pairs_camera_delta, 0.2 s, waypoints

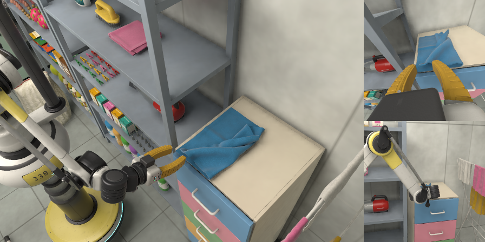R -18 114 1002, 66 -26 70, 71 51 -48, 44. Camera 1927, -8 -63 -78

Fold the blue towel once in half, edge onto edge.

position x=+24 y=-12 z=-27 rotation rx=-5.1 ry=-2.4 rz=+5.2 grip=+19
